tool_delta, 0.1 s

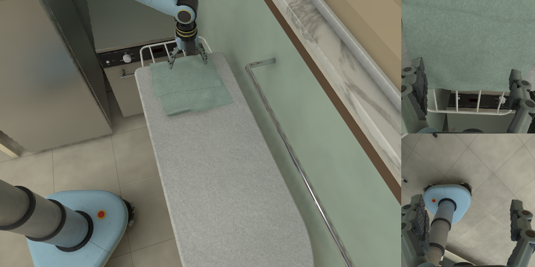R -242 606 -260, 1 100 0, -46 0 -89, 104. L -22 709 676, 1 100 2, -95 2 -30, 104. Camera 1660, 3 88 48, 100 -4 0

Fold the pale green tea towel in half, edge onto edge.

R499500500 L523500495500501500500
